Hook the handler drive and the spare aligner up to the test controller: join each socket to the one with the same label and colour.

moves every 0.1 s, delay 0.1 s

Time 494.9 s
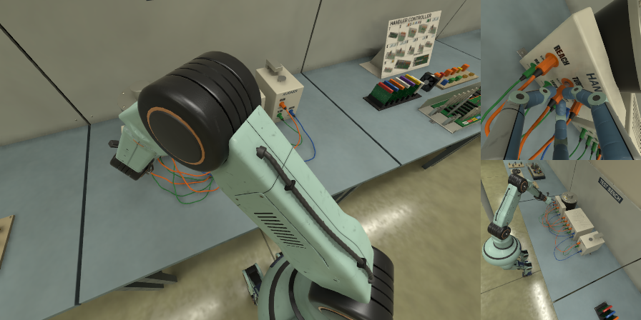C555 R417636361475564573571461559014t500483646i510505645m486508646e489535290 E478555

R499500502
R499501502
R500501501
R501502501
R501502502
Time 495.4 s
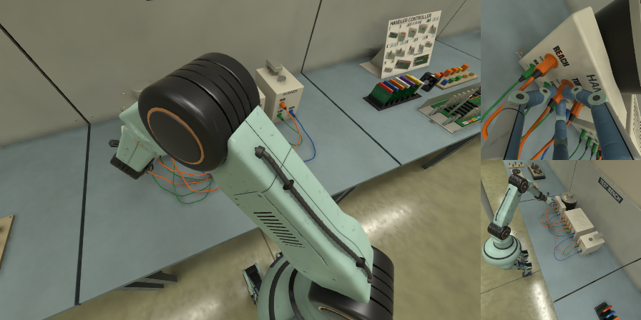C555 R417636362475564573571461559014t500483646i510505645m486508646e489536290 E478555

R500501502
Ri499499499m504495498
R499500502t500504498i498499498m505495497
Rt500505498i497498498m506494497
Ri496498498m507494496
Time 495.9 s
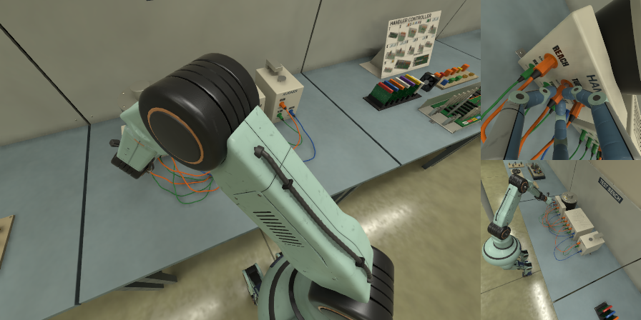C555 R416636362475564573571461559013t500483646i509505644m485508646e489536291 E478555

Rt500506498m508494496
Rt500507497i496498498
Rm509494496
hold
hold
Rt500510495i492495495m513490492
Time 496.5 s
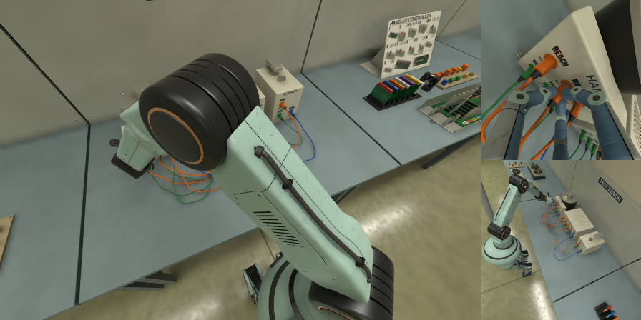C555 R416636362475564573571461559012t500484646i509505644m486508646e489536291 E478555

R499500502t500514493i488493492m517488489
R499499503i488492492
R499500504i489493493m517488489
Ri490494494
hold
